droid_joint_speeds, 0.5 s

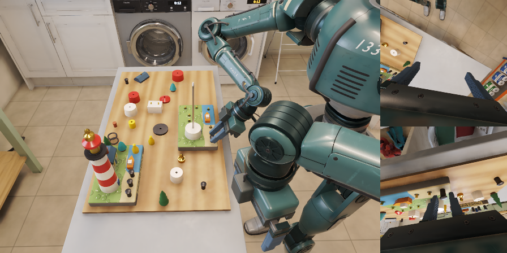R joints 62 38 -110 132 15 -96 116, 347 -143 919, 58 -13 -80, 22 98 0, 26. L joints 124 53 -118 111 -71 84 -128, 420 240 1149, 0 0 -100, 0 100 0, 110. Torso joints 504. Base. Camera 582 422 1595, -18 -67 -72, -96 27 -1

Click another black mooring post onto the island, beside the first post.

[0.04, 0.08, 0.04, 0.13, 0.05, -0.05, -0.03, 0.77, 0.00, 0.00, 0.00, 0.00, 0.00, 0.00, 0.00, 0.00, 0.000, 0.000, 0.000, 0.000]
